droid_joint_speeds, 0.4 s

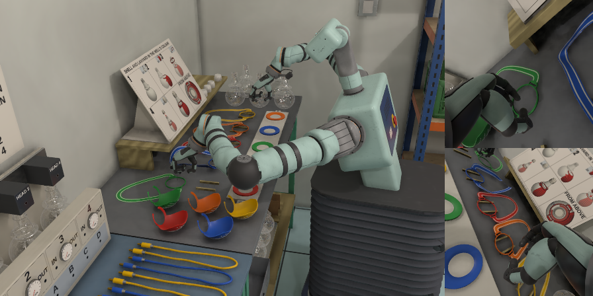R joints 95 89 -57 130 105 -74 59, 497 -180 922, 1 0 -100, 84 54 1, 15, tips 14 20 90, 14 59 91, 6 36 62. L joints 78 76 -52 111 85 -103 112, 606 298 832, 0 0 -100, -89 -45 0, 9, tips 15 -24 91, 15 -54 92, 6 -37 63. Torso joints 106. Base. Camera -48 1399 1596, 37 -80 -47, -92 -40 -5

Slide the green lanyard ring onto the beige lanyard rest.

[0.00, 0.00, 0.00, 0.00, 0.00, 0.00, 0.00, 0.81, 0.000, 0.000, 0.000, 0.000, 0.000, 0.000, 0.000, 0.000, 0.000, -0.01, -0.08, -0.09, -0.03, -0.04, -0.13, 0.30, 0.89, 0.000, 0.000, 0.000, 0.000, 0.000, 0.000, 0.000, 0.000, 0.000, 0.000, 0.000, 0.000, 0.000]
